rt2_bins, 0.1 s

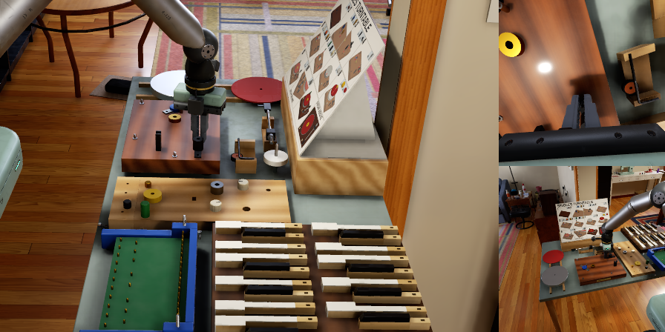R 521 272 826, 0 0 -100, 97 -25 0, 7. Base. Camera 544 -1274 1673, 5 86 -51, 100 -3 5

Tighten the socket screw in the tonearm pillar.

0 129 127 128 127 129 83 255 128 128 128
